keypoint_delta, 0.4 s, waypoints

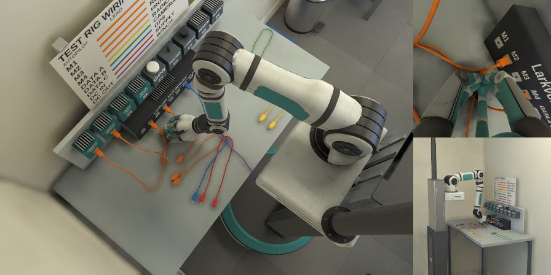R -128 1254 397, -75 66 5, 27 23 94, 5, tips 0 -12 145, 9 -3 144, 7 9 144, -5 7 143, -9 -4 144. Base. Camera 2126, 2 96 29, 100 -2 0

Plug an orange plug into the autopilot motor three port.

R517501517501498467497502485t500498502i504499503m501503502r495506505l494500504 B500500500
